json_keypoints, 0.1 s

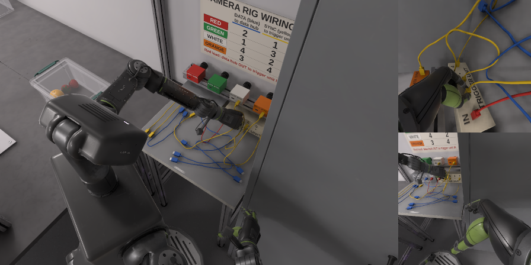R 311 -145 135, -14 61 -78, 98 22 0, 96, tips 15 -12 123, 21 106 124, 4 106 125, -13 107 122, -28 104 102. L 620 230 54, 63 26 -73, -39 92 0, 0, tips 16 -36 124, 17 -57 126, 7 -45 64, -10 -43 57, -22 -41 51. Base. Camera 60 -356 1085, 30 50 -81, 85 -53 -1
{"right": {"points": [328.1, -218.5, 228.9, 254.7, -157.6, 135.7, 368.0, -132.5, 135.2], "thumb": [15.0, -12.0, 123.1], "index": [21.1, 105.7, 124.2], "middle": [4.0, 106.2, 125.3], "ring": [-12.5, 106.7, 121.6], "little": [-28.1, 104.4, 102.2]}, "left": {"points": [544.7, 199.0, 141.8, 616.3, 239.6, 53.9, 624.0, 221.1, 54.0], "thumb": [15.8, -36.4, 123.9], "index": [17.2, -57.1, 125.5], "middle": [6.6, -44.7, 64.1], "ring": [-9.7, -42.7, 56.5], "little": [-22.0, -41.3, 51.1]}, "base": [0.0, 0.0, 0.000]}

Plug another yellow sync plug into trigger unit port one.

{"right": {"points": [328.5, -218.5, 228.7, 255.2, -157.7, 135.5, 368.4, -132.5, 135.0]}, "left": {"points": [546.6, 199.5, 141.7, 616.9, 243.3, 53.9, 627.2, 219.2, 53.9], "thumb": [14.8, -29.8, 123.9], "index": [14.9, -64.2, 125.0], "middle": [6.6, -43.8, 72.4], "ring": [-9.7, -41.2, 63.8], "little": [-20.9, -39.3, 56.1]}, "base": [0.2, 0.2, 0.001]}
